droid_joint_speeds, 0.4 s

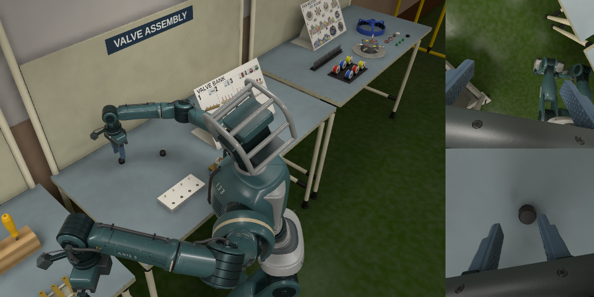R joints 86 44 -82 58 85 -94 -32, 581 -372 886, -1 1 -100, 72 -70 -2, 44. L joints -9 136 19 78 134 -103 5, 395 427 1189, 0 0 -100, 0 -100 0, 110. Torso joints 318. Base. Camera 89 897 2039, 2 -75 -66, -100 -3 0

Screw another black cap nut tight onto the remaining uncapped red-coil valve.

[-0.03, -0.06, 0.00, -0.24, -0.02, 0.05, -0.18, 0.60, 0.00, 0.00, 0.00, 0.00, 0.00, 0.00, 0.00, 0.00, 0.000, 0.000, 0.000, 0.000]
